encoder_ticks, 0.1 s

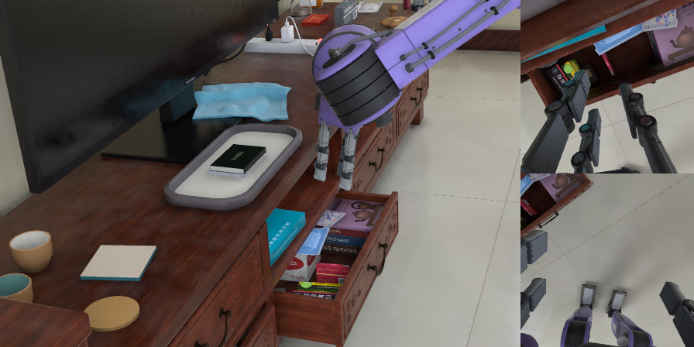R joints 116 38 -56 104 -102 108 -93, 582 81 489, 0 0 -100, 0 -100 0, 128. L joints 31 68 -2 116 48 -82 70, 523 389 264, 14 12 -98, 58 -82 -2, 32. Torso joints 81. Camera -757 1048 924, 85 -33 -41, -39 -92 -8
3364,2478,1412,3234,883,3273,993,128,2400,2823,2025,3371,2594,1114,2842,32,81

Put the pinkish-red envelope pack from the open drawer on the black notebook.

3364,2478,1412,3234,884,3273,992,128,2422,2756,1981,3314,2511,1134,2908,32,81
